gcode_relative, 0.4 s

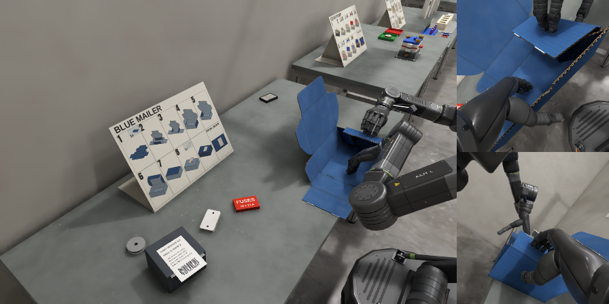R 374 -117 860, -2 66 -75, -2 75 66, 62, tips 15 9 124, 21 85 125, 3 87 126, -13 85 122, -28 87 109. L 320 53 806, -19 4 -98, -96 18 19, 87, tips 55 -2 119, 21 -103 125, 6 -105 123, -13 -107 122, -28 -104 102. Base. Camera 198 1049 1550, 48 -64 -60, -79 -61 1

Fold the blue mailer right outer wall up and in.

T1 G91 G1 X0.8 Y0.1 Z-0.4 A0.0 B0.0 C0.0 S60.8
T1 M100 (middle) 1.0 -2.3 -0.7
T2 G91 G1 X1.7 Y-2.3 Z17.3 A0.0 B0.0 C0.0 S87.6
T2 M100 (middle) -0.1 0.5 -1.1
